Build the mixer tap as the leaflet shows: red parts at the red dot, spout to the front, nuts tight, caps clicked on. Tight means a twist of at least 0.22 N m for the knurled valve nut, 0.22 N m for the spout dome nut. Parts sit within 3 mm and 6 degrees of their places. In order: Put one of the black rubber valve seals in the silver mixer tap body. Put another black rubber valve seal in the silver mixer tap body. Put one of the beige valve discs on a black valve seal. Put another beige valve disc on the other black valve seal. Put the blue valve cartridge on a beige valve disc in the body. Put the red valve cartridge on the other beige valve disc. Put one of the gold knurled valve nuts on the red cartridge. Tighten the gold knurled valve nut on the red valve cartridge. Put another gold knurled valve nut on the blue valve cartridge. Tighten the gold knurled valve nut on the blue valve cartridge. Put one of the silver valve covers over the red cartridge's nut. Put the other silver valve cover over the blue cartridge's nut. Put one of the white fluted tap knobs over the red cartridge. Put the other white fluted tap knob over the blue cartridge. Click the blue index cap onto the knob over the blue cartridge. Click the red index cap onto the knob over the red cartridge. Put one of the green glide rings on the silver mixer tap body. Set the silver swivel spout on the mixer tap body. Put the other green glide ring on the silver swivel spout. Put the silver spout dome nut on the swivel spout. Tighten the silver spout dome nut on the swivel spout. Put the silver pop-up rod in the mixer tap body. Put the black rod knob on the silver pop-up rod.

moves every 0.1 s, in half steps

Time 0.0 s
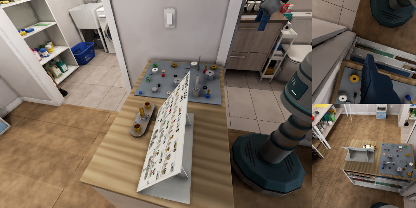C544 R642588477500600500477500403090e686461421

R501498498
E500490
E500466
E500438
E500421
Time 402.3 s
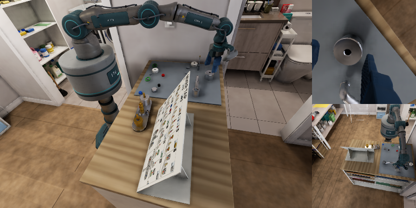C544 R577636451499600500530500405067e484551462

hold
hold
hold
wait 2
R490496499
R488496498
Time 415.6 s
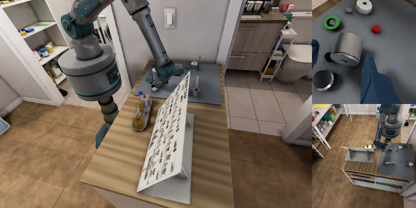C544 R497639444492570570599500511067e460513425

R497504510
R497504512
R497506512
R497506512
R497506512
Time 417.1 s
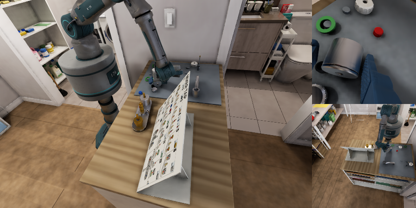C544 R496646451492570570599500511067e463516428

R495502508
R495502508498500498500
hold
R498500504
hold
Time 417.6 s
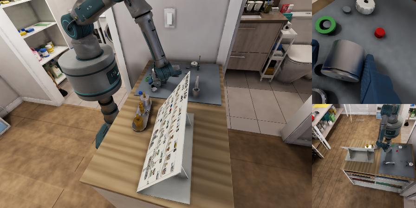C544 R495647452492571570599500511067e463516428

hold
hold
R498498504500500500480
R496498503
hold
hold
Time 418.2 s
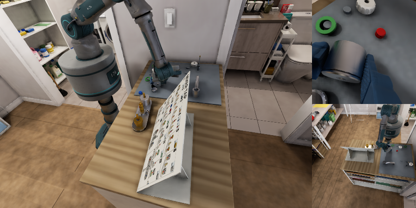C544 R495647452492571570599500511054e463516428

hold
R498498502
R498498502500500500492
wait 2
R498496502
R498494502
R500492502
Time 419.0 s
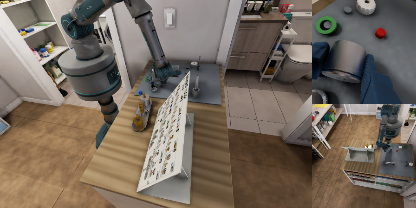C544 R494647452492571570599500511054e463515428

R500488502
R498486502
R498484502
R500486502
R502486500
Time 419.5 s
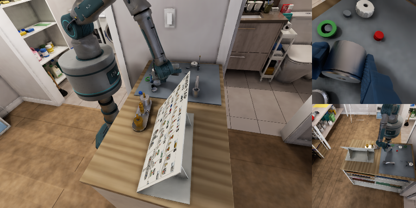C544 R495644452492571570599500511054e462513429

R502488500498500502500
R504490500494500501500
R506494501490500499500
R506498501488500497500
R508498499484500498500
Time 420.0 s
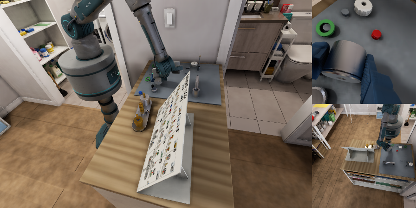C544 R496642452493575566599500511054e461510431

R510498499480500498500
R512498501478500498500
R512498501476500497500
R512498499474500497500
R512500497472500497500
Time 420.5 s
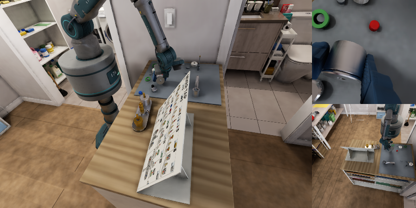C544 R500643451495586550599500511054e461504438

R514500498470500497500
R514498498468500496500
R514498498466500496500
R515498496466500496500
R515500496464500498500
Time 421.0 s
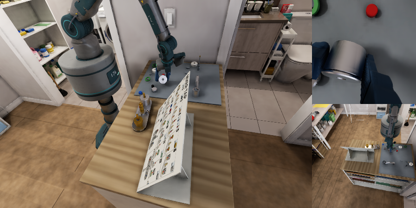C544 R504643450497597524599500511054e460498449

R515498496464500498500
R517498496464500496500
R515498496464500496500
R515500496462500496500
R515498496462500496500
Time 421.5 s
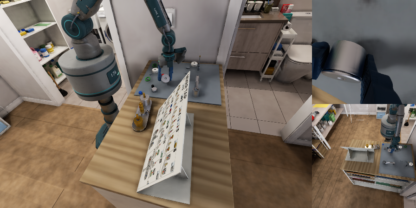C544 R508644449500600492599501511054e462496462

R513498495464500496500
R513498495464500496500
R513498495466500496500
R513496493466500496500
R509496493468500496500
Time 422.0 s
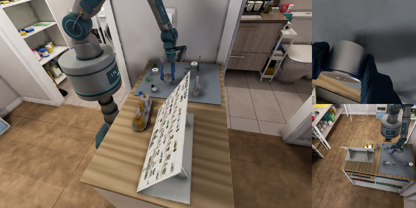C544 R512644448503593462599501511054e466500473

R507498493468500496500
R507498495470500495500
R506500497472500495500
R504500496476500497500
R502504496478500498500
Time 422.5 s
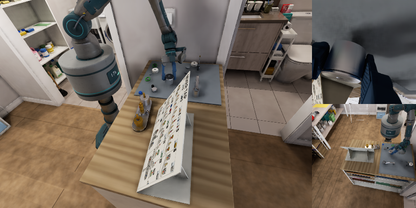C544 R515644447506580441599500511054e470506482

R500506496482500498500
R498506498484500498500
R498506498488500499500
R498506498490500499500
R496506498
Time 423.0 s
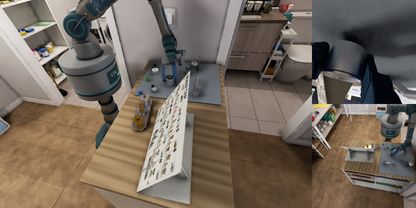C544 R515647447507571430599501511054e473513487

R496506498
R498504498
R498504500
R498502500
hold
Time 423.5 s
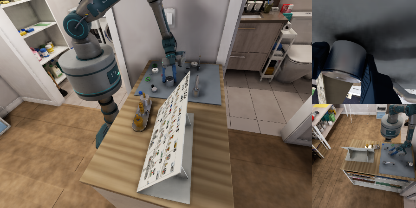C544 R515648447507571430599501511054e474515487

hold
R496498498
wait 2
R498498500
R498500500
hold
R498500500
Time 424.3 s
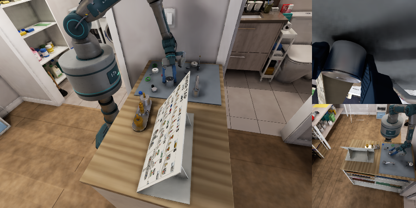C544 R515649447507571430599501511054e474515487

hold
R498500500
R496500498
R496500498
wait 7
R498498498500500500515
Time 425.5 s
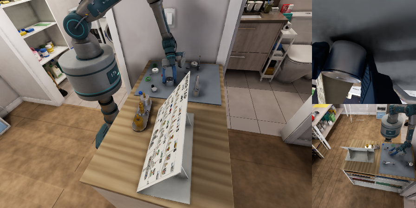C544 R515650447507571430599501511054e474516487

R498498498500500500511
hold
hold
R500496500504500498500
R502496500514500500500
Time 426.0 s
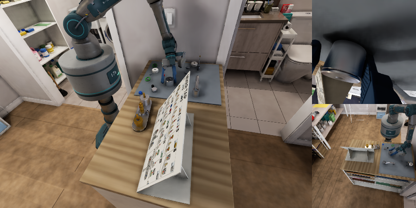C544 R515650447507572431599500511065e474515487

R504494500522500500500
R500494498528500503500
R498496500528498503500
R498498500528500503500
R498500500528500503500
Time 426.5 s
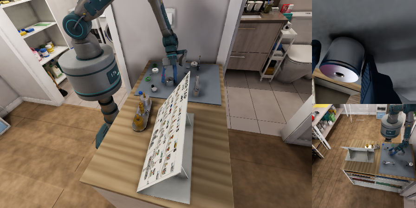C544 R516649447506585448599500511065e471508479

R498500500528500503500
R496500500528500503500
R496498500528500503500
R498498500528500503500
R498498500528500503500
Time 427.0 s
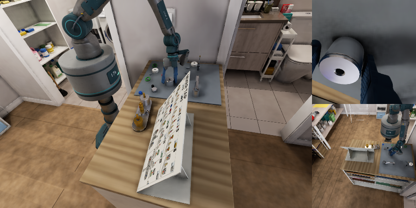C544 R516650447503595468599500511065e469504469

R498500500526500503500
R498500500526500503500
R498500502528500503500
R496498502528500503500
R494498501524500503500
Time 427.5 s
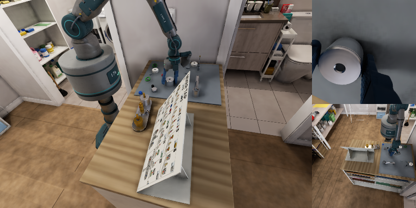C544 R516650447500600494599500511065e467503460

hold
R496500502
hold
hold
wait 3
R496498498
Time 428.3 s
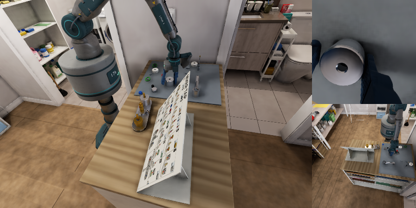C544 R515650447500600499599500511065e467504457

hold
hold
hold
R498496502500500498483
hold
R498496502
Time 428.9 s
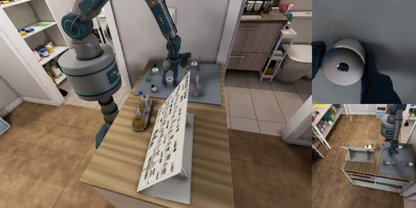C544 R515650447500600500599500511056e467503457

hold
hold
R498496502
R498494502502500502490
R498488500
R498484500
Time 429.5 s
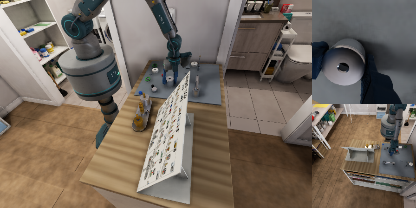C544 R515649447499600500599500511055e467503457

R498478500
R498474500
R494470497500506500500
R489470493500516500500
R481470488500522500500
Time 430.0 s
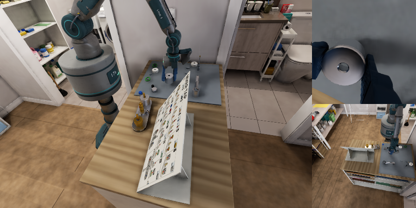C544 R514642446500600500600500503055e463499457

R473472482500526500500
R466474480500528500500
R463474475500530500500
R461474473498530502500
R462476475498528502500
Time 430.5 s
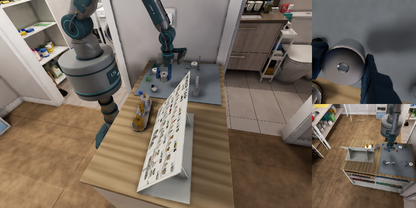C544 R505636440500600500597500477055e457492454

R460478476500528500500
R459478476500530500500
R460476473500530500500
R460478473501528502500
R459478472499528503500
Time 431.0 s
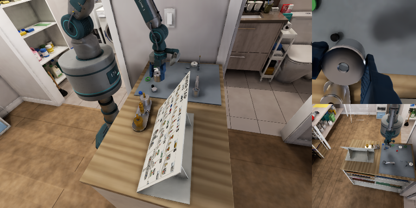C544 R496632434500600501589500455055e449485450

R461478473498530501500
R462480471500530500500
R465482468500528500500
R465484463498528501500
R468486461498530501500
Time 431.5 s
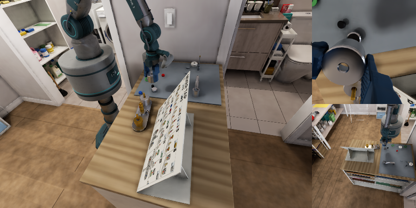C544 R487627425500600500574500433055e442481446

R472488460500530500500
R474492458500528500500
R476494455499528502500
R479496455499530502500
R480496456499530502500
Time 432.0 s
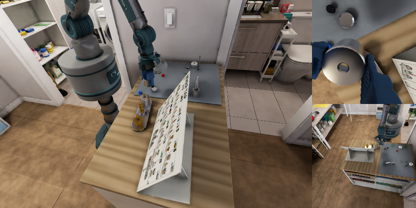C544 R480626412500600501551501414055e438480440

R479496454500528500500
R479496454498524499500
R480496455498520499500
R480496456
R479496455499504502500
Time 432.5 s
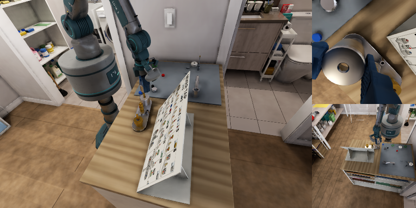C544 R475626400500600500536500407055e434481434

R481498454
R483498453
R483498455
R485496454
R488496453
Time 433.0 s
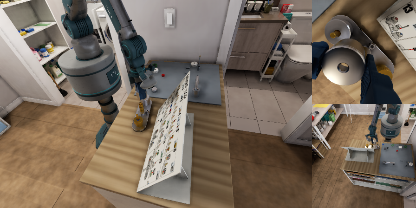C544 R471626387500600500535501406055e432483427

R490496452
R490496453
R488496451
R488496451
R490498453
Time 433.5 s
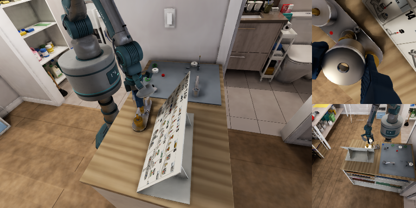C544 R469625375499600501535501406055e430487420

R490498458
R491498460
R494498466
R494500470
R495500474
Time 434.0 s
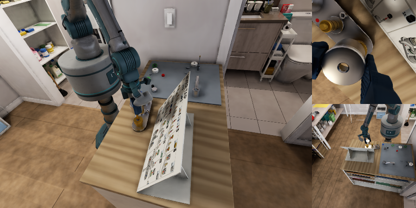C544 R467626364499600500535501406055e429490415

R493500478
R495504485
R498506495
R500504500
R499502502
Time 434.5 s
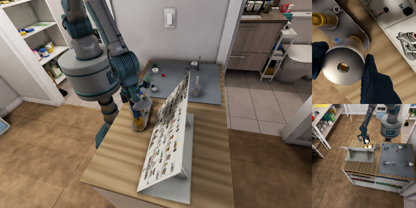C544 R466628361499600500535500406055e429492412

hold
R499498504501500498500
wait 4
R499496504
hold
hold
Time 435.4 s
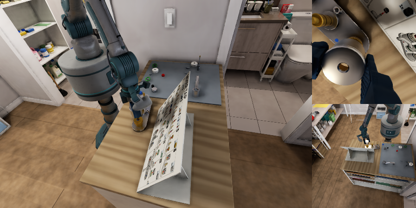C544 R466628361500600500535500406055e429493412

R499496504
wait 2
R499500502
R497504501
R497508503
R497508503
